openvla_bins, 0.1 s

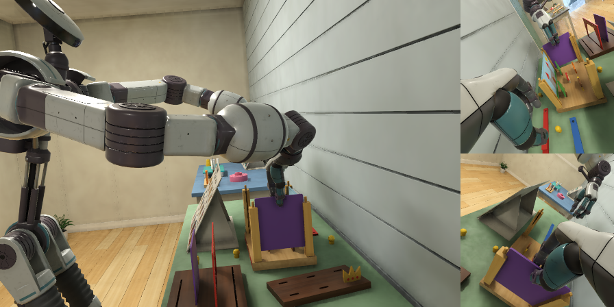R 147 140 1126, 6 98 16, -16 -15 97, 0, tips 21 47 153, 29 68 154, 6 65 154. L 190 62 1546, 13 99 -2, -33 6 94, 44, tips 21 -25 153, 29 -90 154, 6 -90 154. Base. Camera 1252, -9 -99 -11

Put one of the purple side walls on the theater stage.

128 130 128 128 128 128 0 128 128 128 128 128 128 128 128 128 128 128 128 128 128 128 95 128 128 128 128 128 128 128 128 128 128 128 128
